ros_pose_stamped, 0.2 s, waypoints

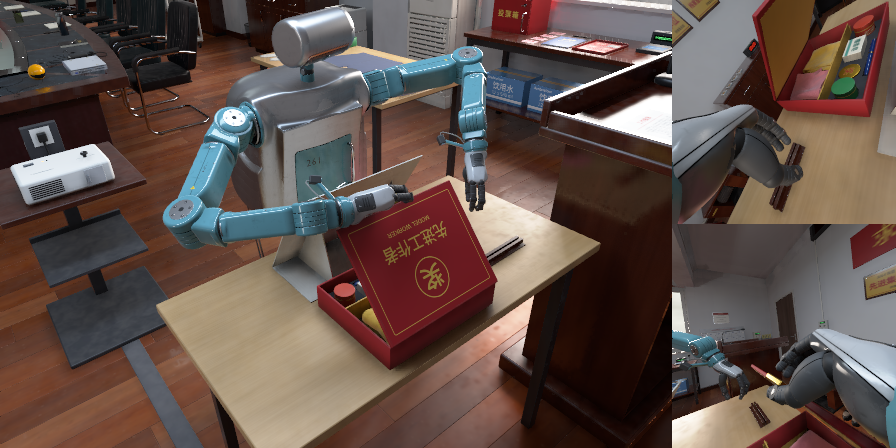R 508 -71 289, -24 86 -45, 76 46 46, 25, tips 15 27 125, 21 67 125, 4 67 125. L 478 247 142, 0 0 -100, -82 58 0, 36, tips 15 -21 124, 21 -72 125, 4 -72 125. Base. Camera 1226 -771 854, -68 50 -53, 62 79 -5
right_pose: {position: {x: 0.5076, y: -0.0710, z: 0.2888}, orientation: {x: -0.312, y: -0.794, z: -0.415, w: 0.317}}
right_gripper: {position: 0.0254}
right_thumb: {thumb_x: 0.0151, thumb_y: 0.0267, thumb_z: 0.1247}
right_index: {index_x: 0.0208, index_y: 0.0672, index_z: 0.1251}
right_middle: {middle_x: 0.0041, middle_y: 0.0670, middle_z: 0.1253}
left_pose: {position: {x: 0.4780, y: 0.2469, z: 0.1422}, orientation: {x: -0.461, y: 0.887, z: 0.001, w: 0.000}}
left_gripper: {position: 0.0355}
left_thumb: {thumb_x: 0.0152, thumb_y: -0.0214, thumb_z: 0.1242}
left_index: {index_x: 0.0210, index_y: -0.0721, index_z: 0.1253}
left_middle: {middle_x: 0.0041, middle_y: -0.0718, middle_z: 0.1251}
base: {forward: 0.0000, left: 0.0000, turn_left: 0.000}

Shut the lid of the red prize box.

right_pose: {position: {x: 0.4868, y: -0.0706, z: 0.2699}, orientation: {x: -0.230, y: -0.825, z: -0.409, w: 0.316}}
right_gripper: {position: 0.0251}
right_thumb: {thumb_x: 0.0151, thumb_y: 0.0269, thumb_z: 0.1247}
right_index: {index_x: 0.0208, index_y: 0.0671, index_z: 0.1251}
left_pose: {position: {x: 0.4778, y: 0.2474, z: 0.1421}, orientation: {x: -0.460, y: 0.888, z: -0.003, w: 0.002}}
left_gripper: {position: 0.0366}
left_thumb: {thumb_x: 0.0151, thumb_y: -0.0215, thumb_z: 0.1243}
left_index: {index_x: 0.0211, index_y: -0.0719, index_z: 0.1253}
left_middle: {middle_x: 0.0038, middle_y: -0.0725, middle_z: 0.1250}
base: {forward: -0.0002, left: 0.0004, turn_left: 0.000}
